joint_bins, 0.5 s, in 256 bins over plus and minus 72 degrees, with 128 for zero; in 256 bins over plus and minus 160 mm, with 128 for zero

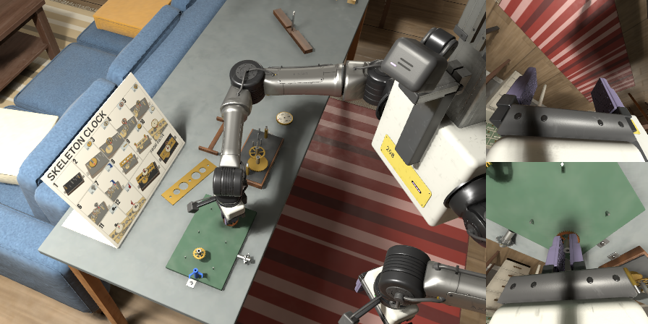R joints 85 31 -95 96 -96 83 -121, 538 -120 851, 0 0 -100, 10 -99 0, 12. L joints -16 129 26 125 125 -74 45, 377 311 1086, 0 0 -100, 0 -100 0, 94. Torso joints 404. Base. Camera 731 486 1946, -22 -56 -80, -93 36 0

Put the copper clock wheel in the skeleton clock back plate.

130 128 129 129 130 131 128 10 128 128 128 128 128 128 128 255 128 128 128 128
